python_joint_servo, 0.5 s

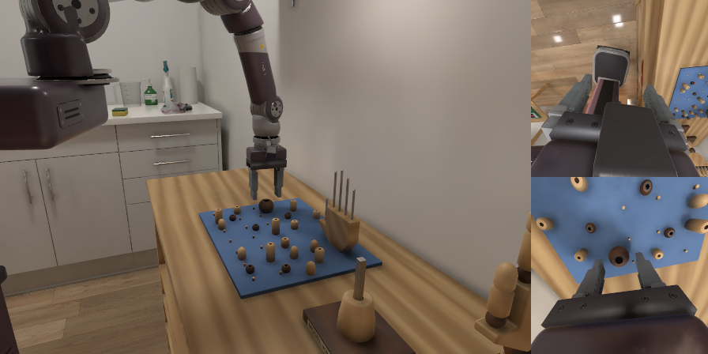R joints 52 62 20 80 0 19 -66, 321 -518 63, 0 1 -100, -24 97 1, 56. L joints -39 23 21 104 0 32 39, 347 -48 276, 0 0 -100, 0 -100 0, 94. Torso joints 830. Base. Camera -555 -450 394, 95 -7 -31, -8 -100 0
right.servo_j([0.902, 1.089, 0.345, 1.389, 0.007, 0.327, -1.150])
right.gripper.move(0.056)
left.servo_j([-0.687, 0.400, 0.360, 1.820, 0.000, 0.559, 0.687])
left.gripper.move(0.094)
torso.move(0.830)
base.move(0.000, 0.000, 0.000)

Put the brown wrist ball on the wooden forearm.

right.servo_j([0.900, 1.188, 0.341, 1.310, 0.008, 0.310, -1.148])
base.move(0.000, 0.000, 0.001)
